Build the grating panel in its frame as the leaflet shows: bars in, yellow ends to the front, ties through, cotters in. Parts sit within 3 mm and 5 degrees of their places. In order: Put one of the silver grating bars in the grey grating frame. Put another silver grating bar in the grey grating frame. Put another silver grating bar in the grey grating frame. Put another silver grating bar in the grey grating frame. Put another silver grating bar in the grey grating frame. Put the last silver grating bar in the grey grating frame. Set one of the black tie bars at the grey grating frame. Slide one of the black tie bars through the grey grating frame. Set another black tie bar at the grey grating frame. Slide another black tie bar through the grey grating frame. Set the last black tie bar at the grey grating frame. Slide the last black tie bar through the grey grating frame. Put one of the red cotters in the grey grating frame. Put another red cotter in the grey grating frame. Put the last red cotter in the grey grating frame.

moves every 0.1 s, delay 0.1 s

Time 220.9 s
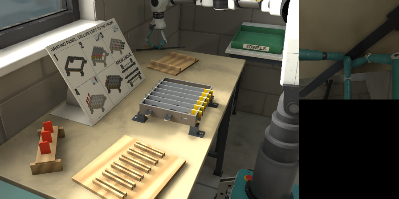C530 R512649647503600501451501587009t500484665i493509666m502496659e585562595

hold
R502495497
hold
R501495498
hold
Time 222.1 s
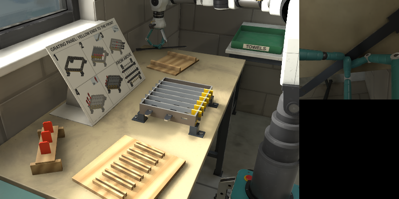C530 R512648647502600501451501587009t500484666i493509665m502495659e586561596

R502495497
R502492496
R502488495
R502485494
R502483493
R502482492499501500500
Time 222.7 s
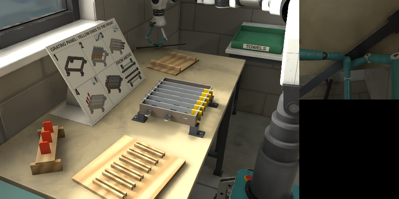C530 R513644645502600501451500587009t500484666i492509665m502495659e588559598

R503482490499503500500
R503484488499505500500
R503487485500507500500
R504490484500508500500
R504491483500509500500
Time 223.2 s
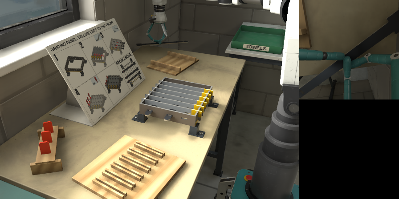C530 R513639641502600500457501590009t500484666i492509665m502495659e592556600

R505492482500510500500
R505493482500510500500
R505494482500510500500
R505495484499509500500
R504495485499508500500
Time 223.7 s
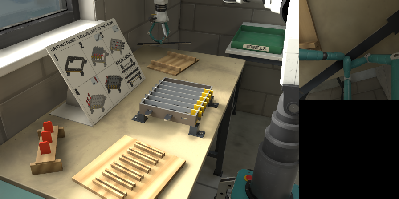C530 R516637634502600500471501596009t500484666i492509665m501495659e598555603

R504496488499506500500
R503496491500504500500
hold
R501497497500501500500
hold
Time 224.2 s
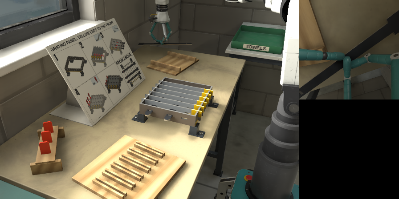C530 R517636630502600499478501597009t500484666i492509665m501495659e601554604

hold
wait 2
R500498498
R499498498
hold
hold
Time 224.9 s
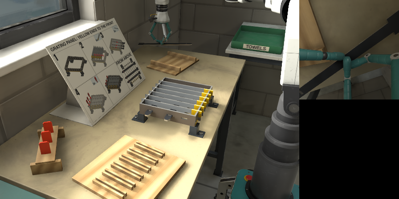C530 R516636630502600499478501598009t500484666i492509665m501495659e600554604

hold
R501497496501503500500
R502496494501506500500
R503495491500510500500
R504494489500513500500
R505494487500516500500
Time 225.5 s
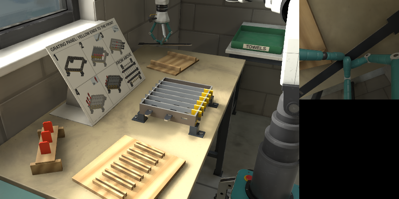C530 R517636628502600499484501599009t500484666i492509665m501495659e601554604

R505493486500518500500
R506493485500520499500
R506493484500520499500
R506493484500520499500
R505493484500519500500
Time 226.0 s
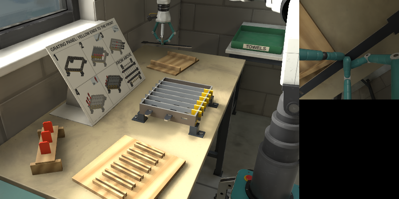C530 R519634621502600499515501599009t500484666i492509665m501495659e605553606

R505493484500519500500
R505494484500519500500
R506495484500520500500
R507495484500520500500
R507496483500520500500
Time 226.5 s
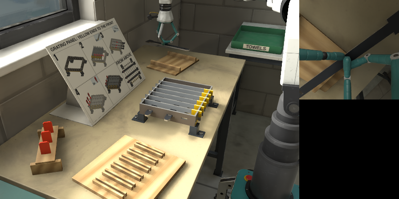C530 R521632615502600499541501591009t500484666i492509665m501495659e607552607

R507496483500519500500
R507497483500519500500
R508498484500520500500
R508498485500520500500
R508498485500520500500e505498501
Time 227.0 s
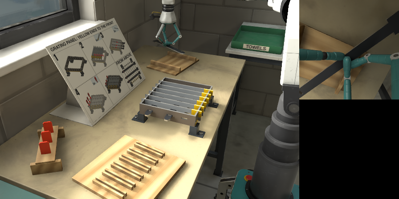C530 R524632607501600499566500575009t500484666i492509665m501495659e611552608

R507498484500519500500
R507498484500519500500
R507498484499519500500
R507498484499520500500
R506497484500520500500
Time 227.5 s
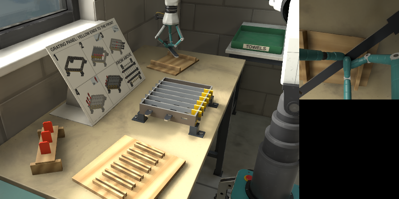C530 R527632600500600498586500552009t500484666i492509665m501495659e613552609

R506497484500520500500
R506497484500519500500
R507498484500519500500
R508498484500519500500
R508498484500520500500
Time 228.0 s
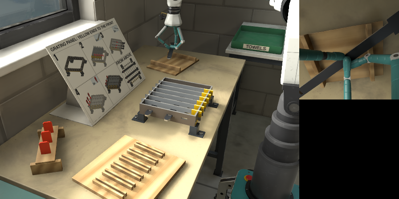C530 R529632593500600498597501523009t500484666i492509665m501495659e615552609

R507499485500520500500
R507499486500519500500
R505501489500517500500
R504502493500515500500e501499501
R502503495500512500500
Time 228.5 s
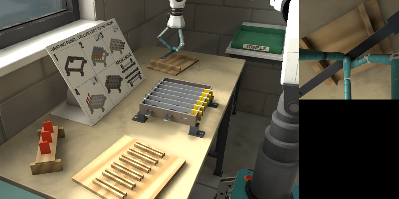C530 R531633586499600498600501492009t500484666i492509665m501495659e617552610

R501503497500508500500
R501501498500505500500
hold
hold
hold
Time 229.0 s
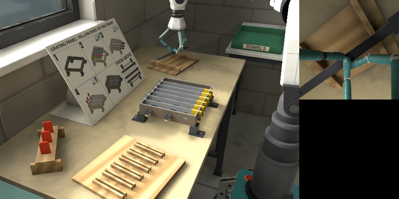C530 R531634586499600499598501481009t500484666i492509665m501495659e617552610

R501499499
R501500499502500500500
R501502499
R500503499503500500500
R500504498503500500500
R501505498504500500500
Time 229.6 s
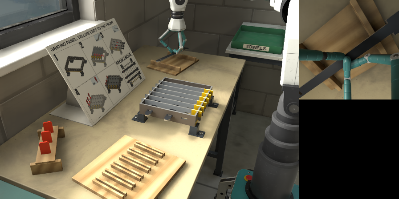C530 R531636586499600501598501481009t500484666i492509665m501495659e616552610

R501505498
R501505499503500501500
R501504499503500501500
R501504499504500500500
R501503499503500500500
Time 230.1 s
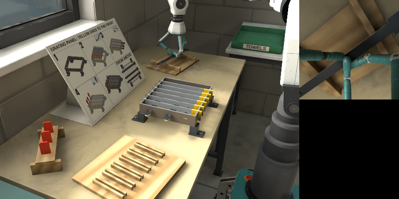C530 R531639586498600505598503481009t500484666i492509665m501495659e616553609

R500502499
hold
R501500499
hold
R501500498
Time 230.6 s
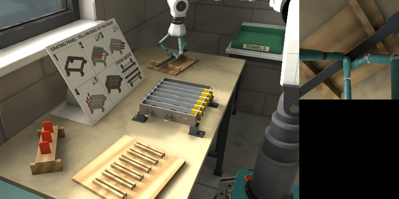C530 R531640587498600508598503481009t500484666i492509665m501495659e615553609

hold
R500500499
R500500499
R500500499
R501498499
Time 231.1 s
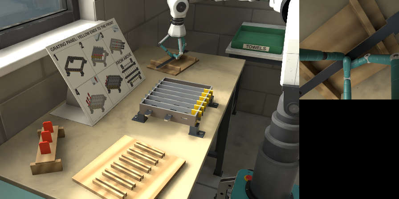C530 R531641587498600508598503481009t500484666i492509665m501495659e615554609

hold
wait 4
R500497498500507501500i495487492
R500496497500515501500t500509495i498489494m500505503
R500494496500520502500t500503499i509496499m491510507
R500491495499521502500t500493501i524503502m480516508
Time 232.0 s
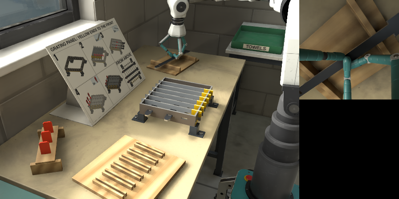C530 R531641587498600508597504474009t500485666i491509665m501495659e615554609

R500486496497520502500t500487502i528505502m479516508
R500481497496518501500i522505501m484511503
R500476498495513501500t500495501i511502501
R500473498495508500500i504500500
R500473497495504500500m499500500
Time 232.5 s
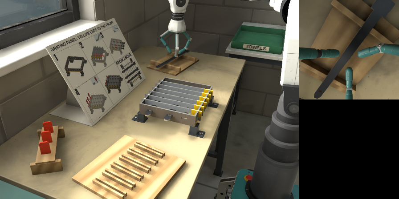C530 R530635585498600504585504448041t500472668i523513667m477513667e616553609

R500475494496501500500
R500481494
R500486496
R500492498
hold
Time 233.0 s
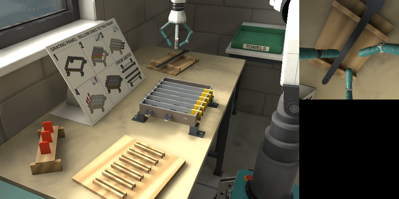C530 R529625584498600499583501445042t500473668i524513667m476514667e617550610

hold
hold
Rt500497504i502502504m498501504
Rt500482518i514509518m486508518
Rt500458528i535521529m465521529
Rt500445524i543525525m457525525
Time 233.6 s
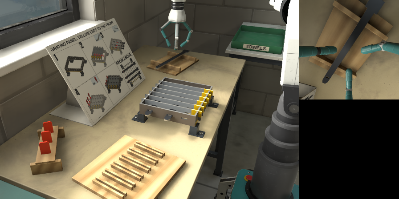C530 R529625584498600499584501445069t500458683i535520682m465520682e616550610

Rt500457511i535520512m465520512
Rt500480502i520511502m480511502
Rt500493499i511506499m489506499
hold
hold
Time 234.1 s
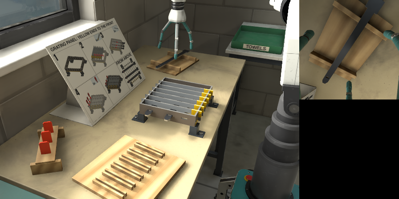C530 R529625584498600499584501445175t500405700i582547700m418547700e616550610

R501499499t500506500i494497500m506497500
R501500500500501499500t500512500i489494500m511494500
R501501500t500512500i490494500m511494500
R500501500t500512500i490494500m510494500
R500501499t500512500i490494500m510494500
R501501499t500512500i490494500m510494500
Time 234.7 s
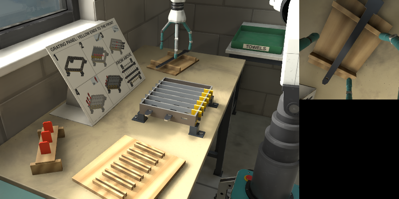C530 R529625584499600499583500444148t500420699i570540700m431540700e616550610

R501501499t500512500i490494500m510494500
R501502500500501501500t500512500i490494500m510494500
Rt500512500i490494500m510494500
R502501499t500512500i490494500m511494500
R501501499t500512500i490494500m511494500
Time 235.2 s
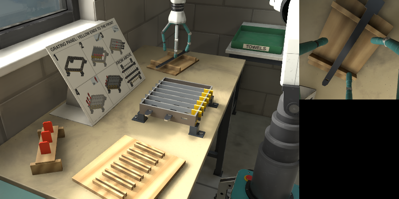C530 R530627584498600499583501444104t500443699i551530700m449529699e617551610

R501502499t500512500i490494500m510494500
R501502499t500512500i490494500m510494500
R501501499500501500500t500512500i490494500m510494500
R501501499t500512500i490494500m510494500
R501501500t500512500i489494500m510494500
